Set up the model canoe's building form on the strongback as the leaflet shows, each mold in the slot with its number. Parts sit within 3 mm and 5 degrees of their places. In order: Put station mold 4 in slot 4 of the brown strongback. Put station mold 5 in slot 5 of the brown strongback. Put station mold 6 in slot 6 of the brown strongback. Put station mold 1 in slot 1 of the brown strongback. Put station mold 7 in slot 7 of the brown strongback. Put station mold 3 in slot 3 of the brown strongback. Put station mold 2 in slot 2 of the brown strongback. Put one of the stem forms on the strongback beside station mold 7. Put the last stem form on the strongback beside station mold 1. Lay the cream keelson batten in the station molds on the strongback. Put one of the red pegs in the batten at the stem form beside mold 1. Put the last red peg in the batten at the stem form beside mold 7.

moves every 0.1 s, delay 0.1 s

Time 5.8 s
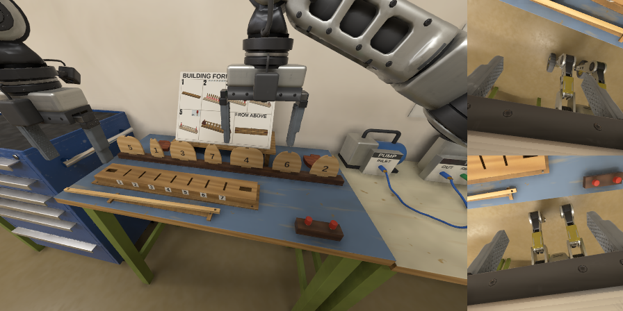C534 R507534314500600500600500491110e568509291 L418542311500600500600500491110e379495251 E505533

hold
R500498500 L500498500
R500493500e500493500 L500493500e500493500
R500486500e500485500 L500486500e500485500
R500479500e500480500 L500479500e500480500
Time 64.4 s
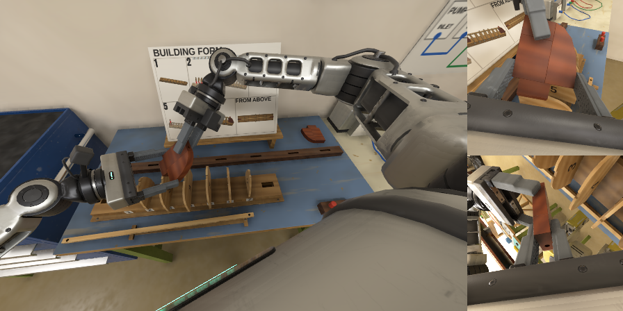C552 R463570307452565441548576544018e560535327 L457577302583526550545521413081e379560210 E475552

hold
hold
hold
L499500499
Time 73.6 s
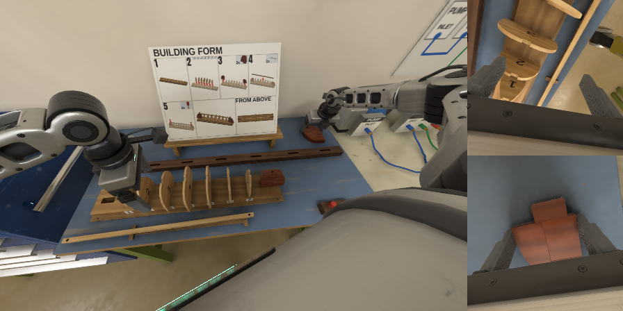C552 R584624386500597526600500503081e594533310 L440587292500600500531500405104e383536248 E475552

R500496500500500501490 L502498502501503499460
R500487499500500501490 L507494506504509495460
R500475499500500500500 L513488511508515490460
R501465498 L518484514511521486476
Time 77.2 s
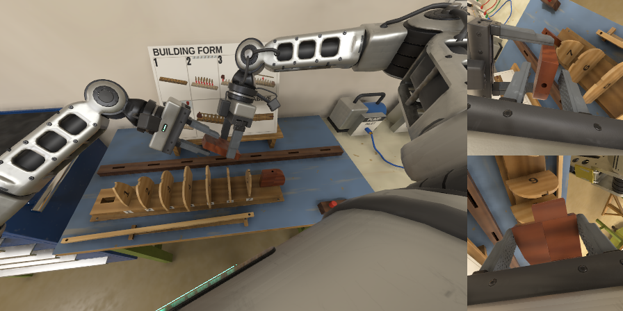C552 R489577317474586456527463411081e573519324 L482569314582557502450574455040e397555255 E475552

hold
hold
R500500500500500500523
hold
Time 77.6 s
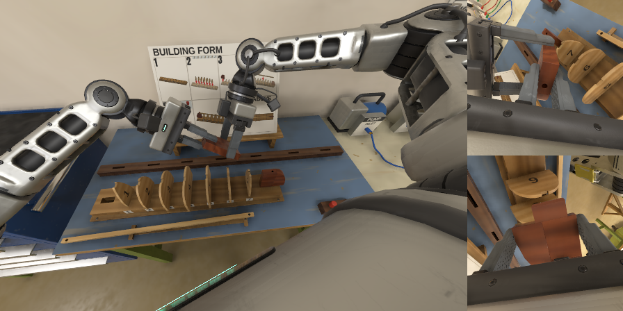C552 R489577317473586456527463411081e573519324 L482569314582557502450574455018e397555255 E475552

hold
hold
R501498501
R504489505
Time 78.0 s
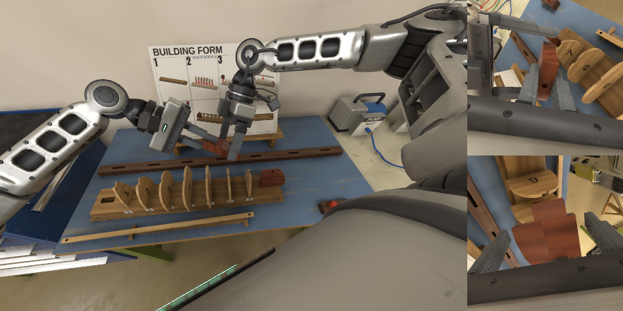C552 R489577317473586456527463411104e573519324 L482569314582557502450574455018e397555255 E475552

R506482508 L499498500500499500500
R504486506 L492490499499498501500e493491498
R502493502 L481484498498496503500e486484495
R504488504 L463489495494489508500
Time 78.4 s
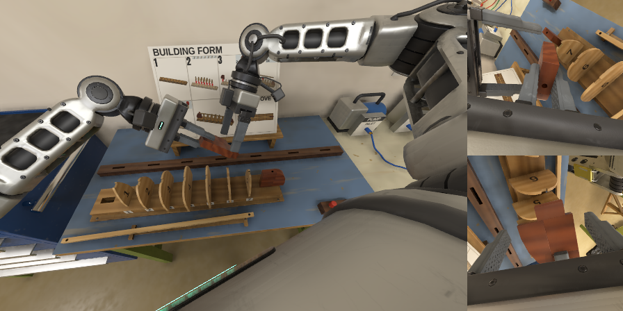C552 R491571319473586456527463411104e575517323 L479566314581558504450573453018e395554255 E475552

R507482508502500499500 L448498492490482514500
R505496509510500494500 L439502490488477517500
R503519507518500489500 L436503488486476518500
R503536505523500485500 L434504488486476519500e478474474
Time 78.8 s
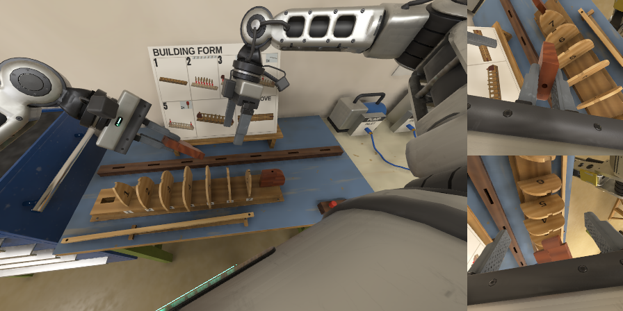C552 R493571322481593469525474407104e574514323 L453565309561577515456550426018e381542242 E475552

R504541505524500485500 L434504489486476519500e482475476
R503535505520500488500 L433503488487475519500e486475479
R502524504514500491500 L432501487486475519500
R501512502507500495500e489496503 L432500487486475519500
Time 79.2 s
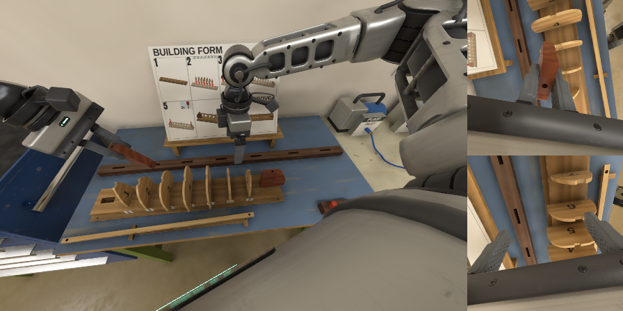C552 R494585324497600496522497403104e567513325 L428567304535592516474526407018e376534234 E475552

L434501486486476519500
R500500500501500500500 L440510487487477518500
R500500500 L450522489489480516500
L467540493493488510500
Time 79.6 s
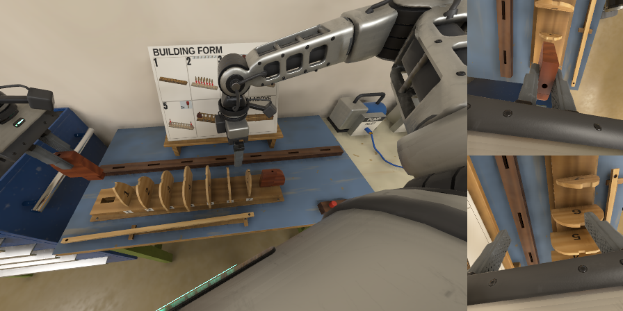C552 R494586325500600501522501403104e564512326 L401569298506600504506503400018e374528229 E475552

L484554496
L495551498
L499539499e501511498
L500525500
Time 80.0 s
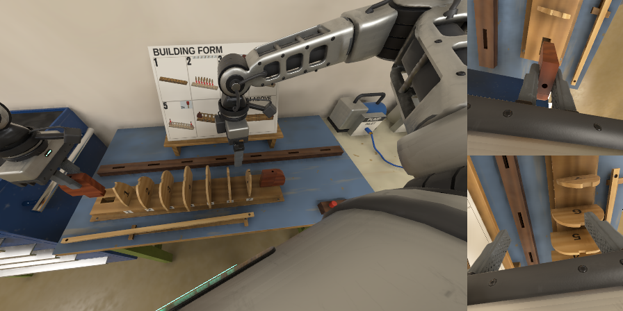C552 R494586325500600501522500403104e564512326 L394591296500600499512499401018e374536227 E475552

L501515500
L501507500
L501502500
hold
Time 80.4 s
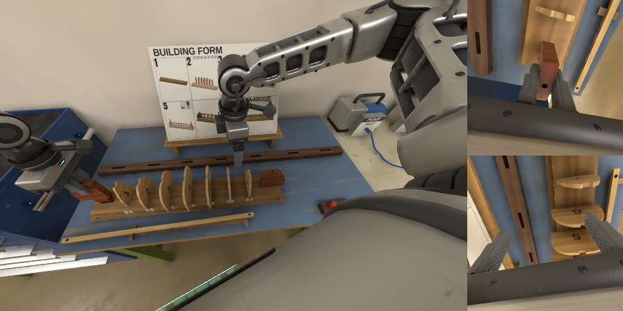C552 R494587325500600500522500403104e564512326 L394596296500600500512500401018e374537227 E475552

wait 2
L500501500
L501503500
L501505500
L501505500
L500505500
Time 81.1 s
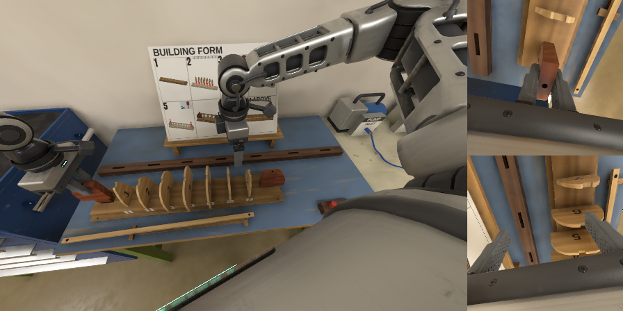C552 R494587325500600500522500403104e564512326 L394597296500600500512500401018e374538227 E475552

L501505500
L501505500
L500505500
L500505500
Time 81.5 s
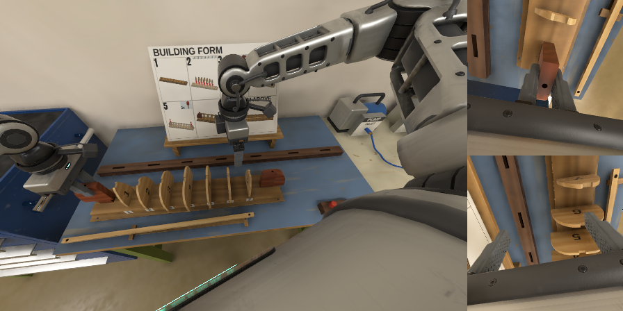C552 R494587325500600500522500403104e564512326 L395599296500600500512500401018e374538227 E475552

L500505500
L500505500
L500505500
L500505500
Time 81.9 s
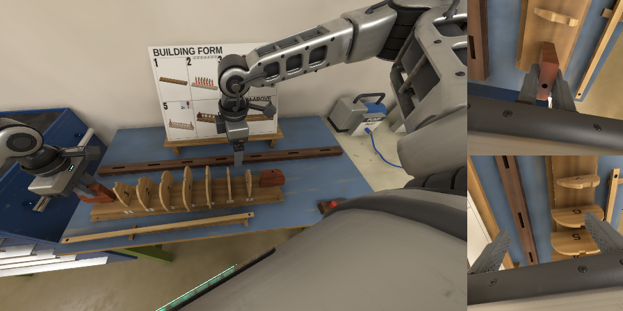C552 R494587325500600500522500403104e564512326 L395602296500600500512500401018e374539227 E475552

L500505500
hold
L500501500
hold
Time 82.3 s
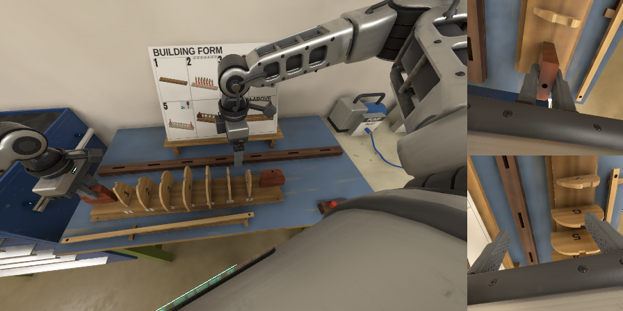C552 R494587325500600500522500403104e564512326 L395603296500600500512500401018e375540227 E475552

hold
L500500500500500500522
hold
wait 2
R498500499500504500460 L500493500
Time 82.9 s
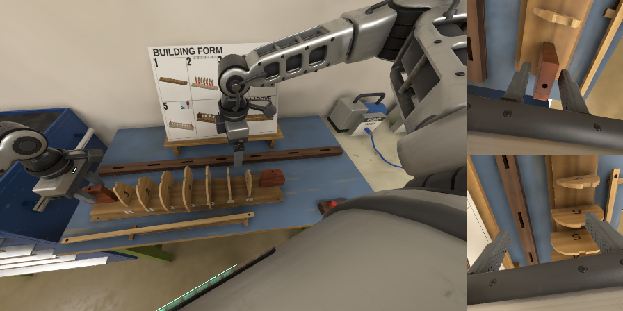C552 R494587325500600500522500403104e564512326 L395603296500600500512500401040e375540227 E475552

R493501496500512500460 L499479500
R487500492500520500460 L497470492500498500492
R481500489500527500460 L494471479500496500500
R478499487500530500468 L491479463500492500500
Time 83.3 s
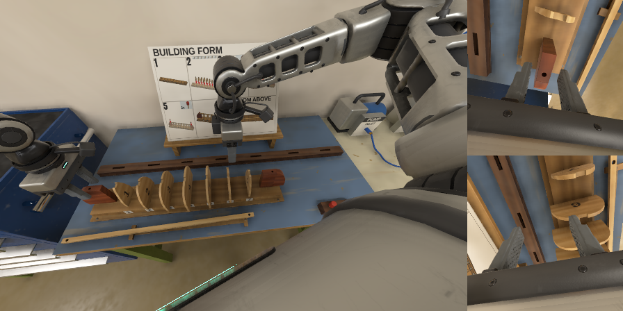C552 R490587322500600500500500400064e558511327 L394594294500600500514500401032e373536223 E475552

R478499487500531500500 L488489447500489500500
R479499488500531500500e477495502 L486495438500487499500
R479499488500531501500e478495501 L484497435499486499500
R479499488500531501500e477496500 L484497435499486500500
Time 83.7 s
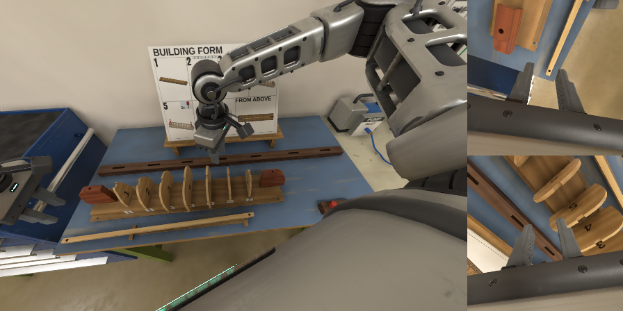C552 R482586317500600500460500408032e550510328 L389590274500600501528501404032e370533204 E475552

R479500488500531500500 L485497436499487500500
R479500488500531500500 L485497436500487500500
R479501487500531500500 L485497437500486500500
R479500488500531500500 L485497439499486499500e536479443
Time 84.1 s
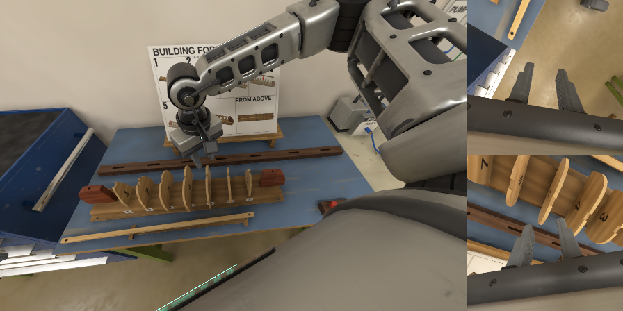C552 R473586312500600500423500436032e540509328 L383588246500600501547501412032e378524174 E475552

R479500488500531500500 L485496441499487499500e540483450
R481500489500528500500 L487497449500489500500
R485500491500522500500 L491498461500492500500
R490500495500514501500 L494498476499495500500
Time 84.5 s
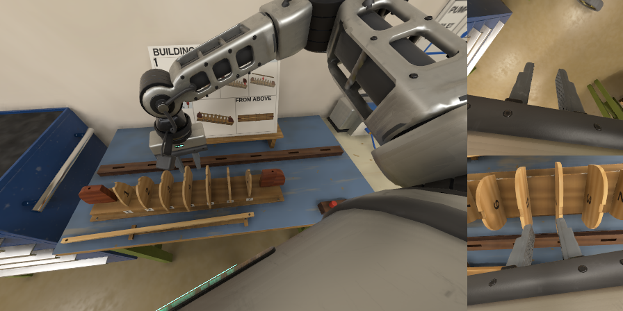C552 R463586306501600500402501480032e528508326 L377586219500600501564500423032e398514150 E475552

R495500498500506501500
R499500500
R500500500500500500500 L500500500
hold
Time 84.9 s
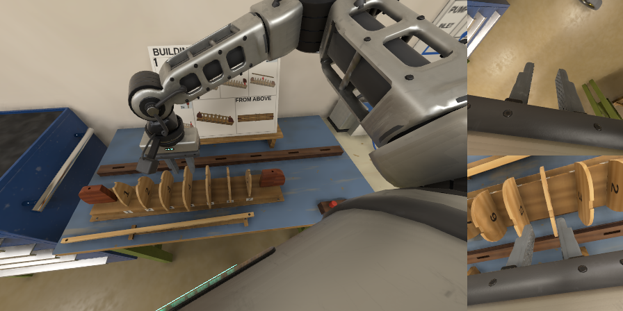C552 R462586305500600500401500489032e527508326 L376586214500600500567500425032e399513149 E475552

B499500497
B498500490
B496500479
R501500501 L500500501 B494500468
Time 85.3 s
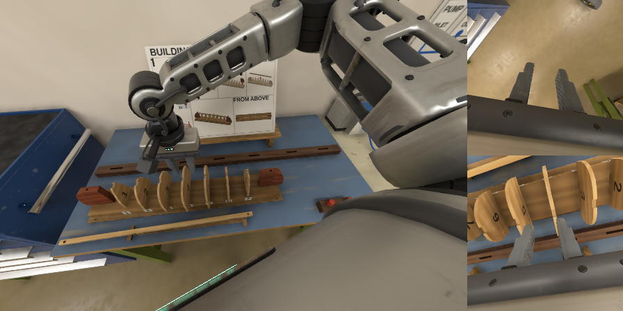C552 R462586305500600500401500489032e526508326 L376586214500600500567500425032e400513148 E475552

B492500458
B490501449
R501500500 B488501441
L500500500 B487501434
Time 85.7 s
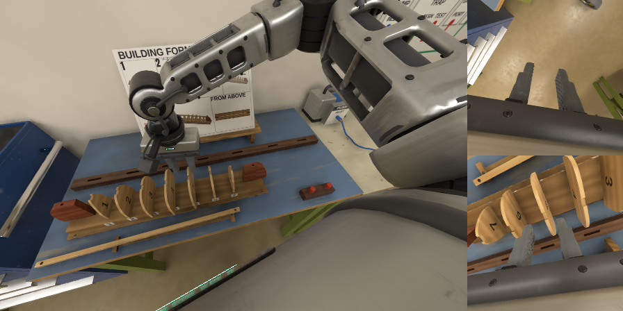C552 R462586305500600500401500489032e524508327 L376586215500600500567500425032e401513147 E475552

B486501428
L500500501 B485501424
B485501422
B485501422
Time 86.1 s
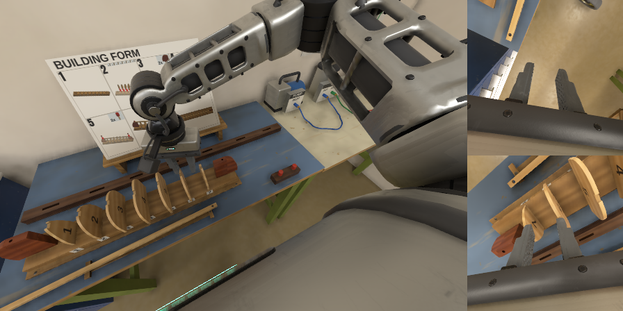C552 R462586305500600500401500489032e524508327 L376586215500600500567499425032e401513147 E475552

B485501423
B485501425
B486501429
B487501434
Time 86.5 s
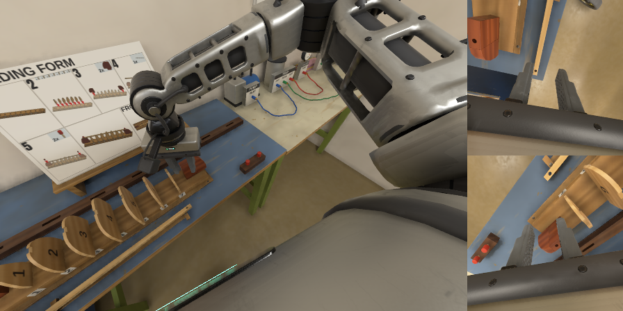C552 R462586305500600500401500489032e524508327 L376586215500600500567499425032e400513147 E475552

L500500500 B489500441
B490500450
B492500459
L500500499 B494501469
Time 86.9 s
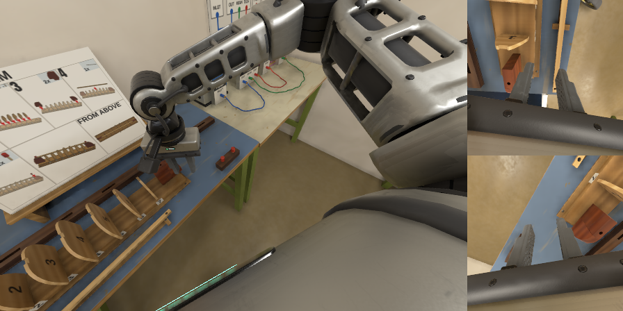C552 R462586305500600500401500489032e525508327 L376586215500600500567499425032e400513148 E475552

B496500480
R499500500 B498500491
L500500499
hold
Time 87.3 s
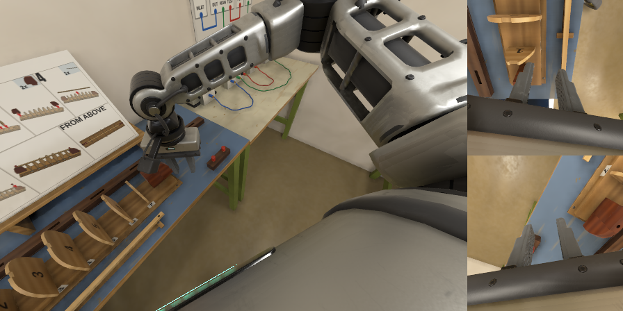C552 R462586305500600500401500489032e527508326 L376586214500600500567500425032e399513149 E475552

hold
hold
hold
E512500
E536500
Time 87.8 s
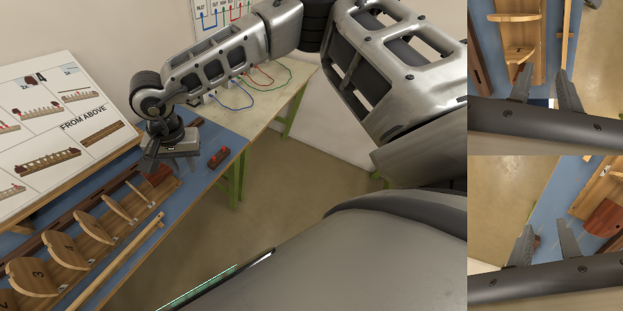C552 R462586305500600500401500489032e527508326 L376586214500600500567500425032e399513149 E475552

E569500
E602500
E627500
E643500
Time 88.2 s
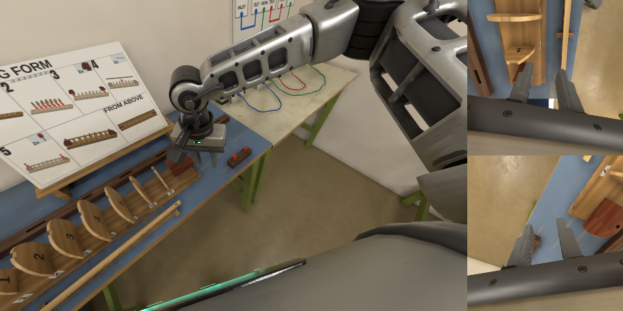C552 R487586312500600500402500520032e555508312 L377586252500600500541500409032e379513182 E493552

E646500
E637500
E616500
E585500
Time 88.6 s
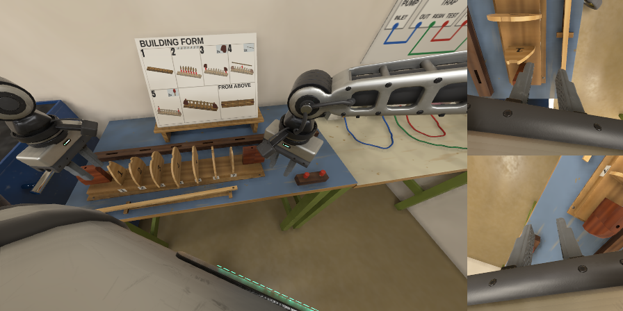C552 R537586302500600500431500573032e592508262 L412586316500600500480500402032e374513258 E528552

E549500
hold
hold
hold
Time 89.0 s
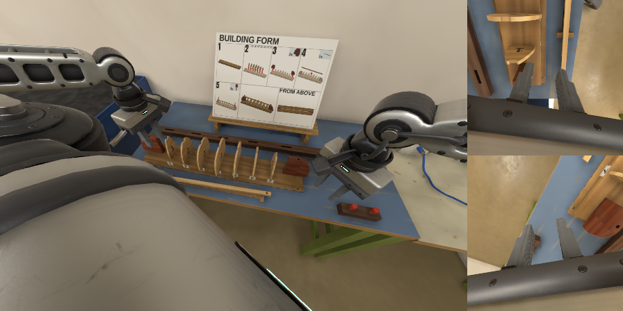C552 R552586291500600500449500586032e597508239 L434586333500600500459500409032e383513284 E541552

hold
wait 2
R496509503500507500500 L491506498500498500500
R491519507500516500500 L481513497500496500500
R485529511500524500500 L470521495500494500500
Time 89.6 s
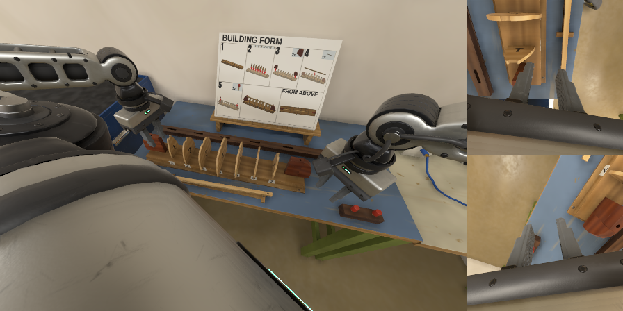C552 R552587291500600500453500588032e597509240 L433587332500600500459500409032e383513284 E541552

R481535514500529500500 L461527493500493500500
R480538514500531500500 L456530493500492500500
R482537514501531500500 L455530493501491500500e498501483
R486529511501525500500 L457529492501491500500e498504485
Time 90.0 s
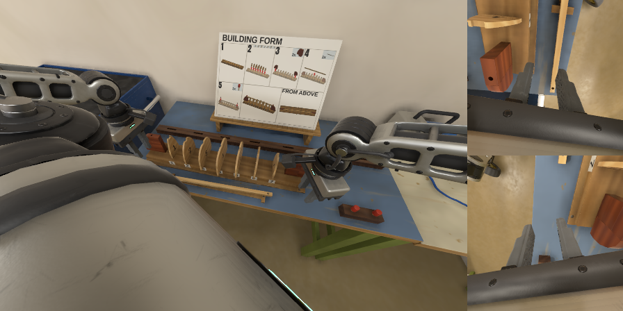C552 R544602296500600500492500600032e590517249 L417598330500600499469500405032e382510276 E541552

R490520508500517500500 L461526492500492500500e498504489
R495510504500509500500 L469520494500494501500
L479513497500496501500
R500500500 L490507499500498500500
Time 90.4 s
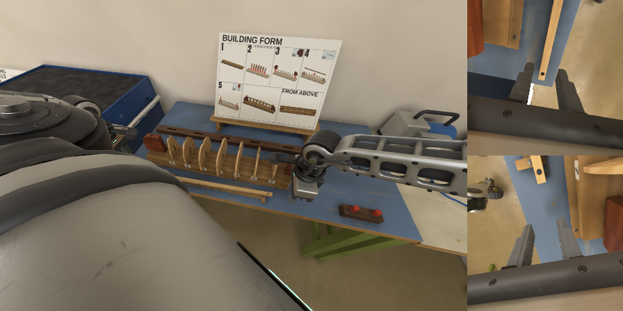C552 R540612300500600500521500598032e585524254 L400610326500600500481500402032e382512271 E541552

hold
L500500500
hold
L500501500
L502508501
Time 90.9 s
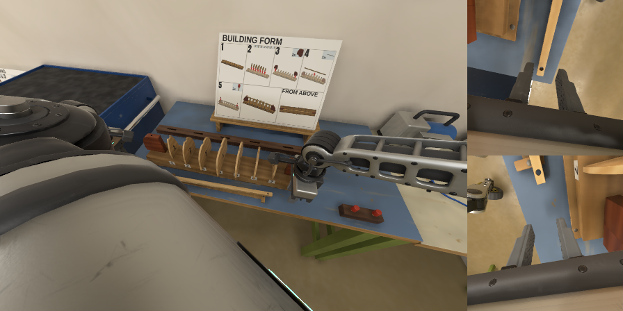C552 R540612300500600500520500598032e584524254 L398611326500600500482500402032e382512271 E541552

L503515502
L502516502
L500513501
L500513500
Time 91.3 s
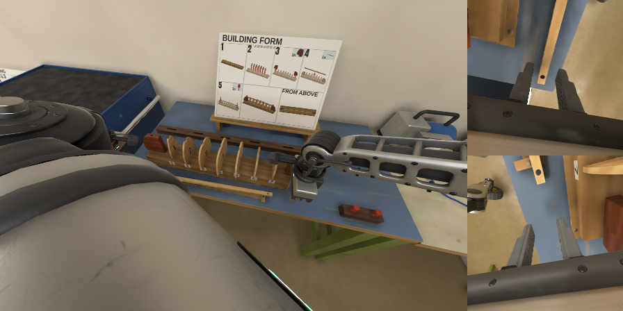C552 R540612300500600500520500598032e584524254 L399617327500600500482500402032e382514275 E541552

L501512500
L500507500
hold
L500500500
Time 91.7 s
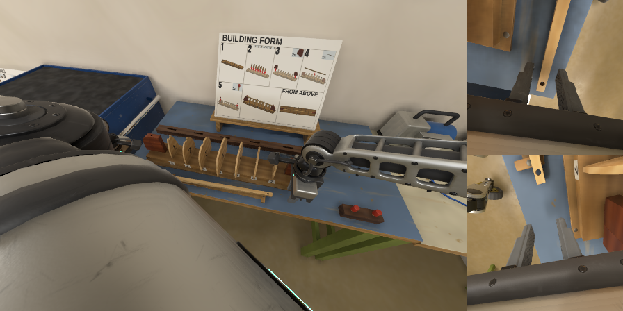C552 R540611300500600500520500598032e584524254 L399621327500600500482500402032e382516277 E541552

L500500500500500500468
hold
hold
hold
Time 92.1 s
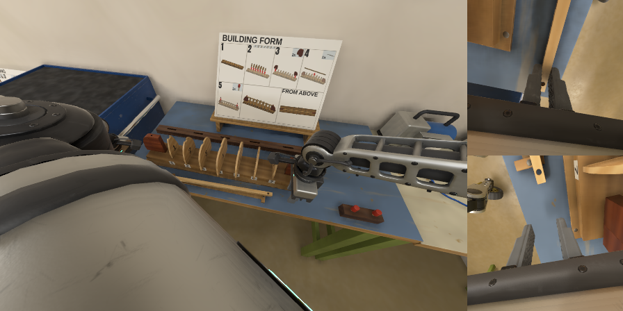C552 R540612300500600500520500598032e584524254 L399621327500600500482500402011e382516278 E541552

L502500500
L512499499e500501501
L523498497500501500500e500502502
L531498496e501504506
L533500495500501500500
